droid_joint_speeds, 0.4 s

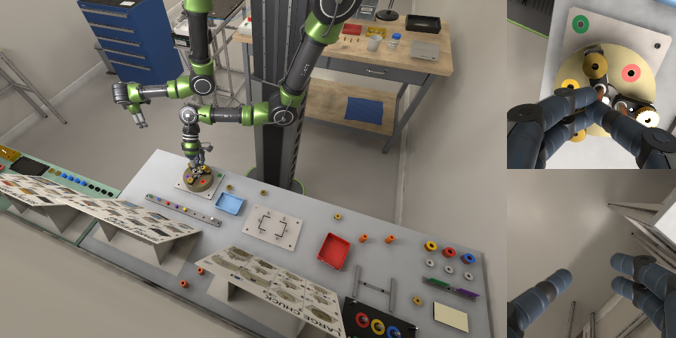R joints 51 1 92 -39 -85 -101, 276 -579 963, -1 0 -100, 64 77 0, 34, tips 0 -26 146, 12 25 147, -12 25 146. L joints -61 10 83 -38 -86 -100, 356 -151 970, -3 -1 -100, 95 31 -3, 0, tips 0 3 143, 12 -4 146, -12 -4 146. Torso joints 838. Base. Camera 762 405 1808, -48 -32 -81, -50 86 -4

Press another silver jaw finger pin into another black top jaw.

[0.00, 0.00, 0.00, 0.00, 0.00, 0.00, 0.73, 0.000, 0.000, 0.000, 0.000, 0.000, 0.000, 0.000, 0.000, 0.000, 0.02, 0.00, 0.00, 0.00, 0.01, -0.02, 1.00, 0.000, 0.000, 0.000, 0.000, 0.000, 0.000, 0.000, 0.000, 0.000, 0.000, 0.000, 0.000, 0.000]
